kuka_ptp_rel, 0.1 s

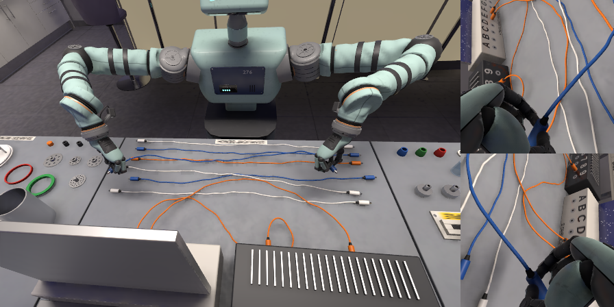R joints 71 98 -51 115 119 -73 -6, 490 -345 116, 13 -34 -93, 52 82 -23, 3, tips 15 28 90, 15 49 91, 5 38 53. L joints 88 95 -65 127 114 -74 10, 460 274 118, 12 35 -93, -51 83 24, 3, tips 15 -27 91, 16 -48 91, 5 -38 52. Torso joints 179. Base. Camera 857 60 634, -65 -10 -75, -8 99 -6

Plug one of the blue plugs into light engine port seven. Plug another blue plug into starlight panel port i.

R: PTP_REL {A1 -0.71, A2 -0.83, A3 0.45, A4 -1.90, A5 1.32, A6 1.19, A7 -4.48}
R: GRIP(0.0)
L: PTP_REL {A1 -0.40, A2 -1.91, A3 0.46, A4 -1.63, A5 -0.15, A6 1.40, A7 -2.81}
L: GRIP(0.0)
